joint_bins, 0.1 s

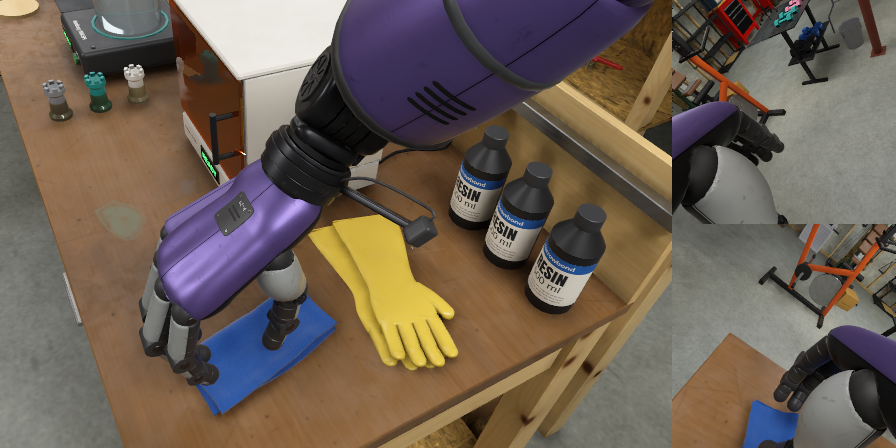R joints -19 145 -34 100 -148 -43 -113, 602 -737 964, -4 -4 -100, 74 67 -6, 60, tips 26 39 217, 37 125 219, 7 125 219, -22 126 213, -48 130 191. L joints 91 16 -75 102 52 -99 78, 768 -15 1038, 0 0 -100, -100 0 0, 168, tips 26 19 216, 37 -182 218, 7 -183 219, -22 -184 213, -49 -181 180. Torso joints 410. Camera 432 -368 1582, 13 -70 -70, -96 -26 8

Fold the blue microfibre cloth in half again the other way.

122 127 133 120 123 119 126 91 128 128 128 128 128 128 128 128 128 128 128 128 128 128 128 128 128 128 128 128 128 128 255 128 128 128 128 128 128 128 128 128 128 128 128 128 128 128 128
